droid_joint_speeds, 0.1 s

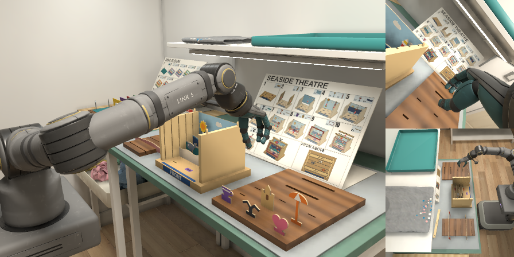R joints 87 75 102 92 -81 56 9, 541 -225 169, 14 1 -99, 99 0 14, 26, tips 12 20 105, 18 58 106, 3 59 106. Torso joints 474. Base. Camera -33 -779 445, 55 78 -29, 81 -58 -2

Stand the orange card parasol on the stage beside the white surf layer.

[0.05, 0.24, -0.10, -0.51, 0.20, -0.01, -0.75, 0.68, 0.000, 0.000, 0.000, 0.000, 0.000, 0.000, 0.000, 0.000, 0.000, 0.000, 0.000, 0.000, 0.00]
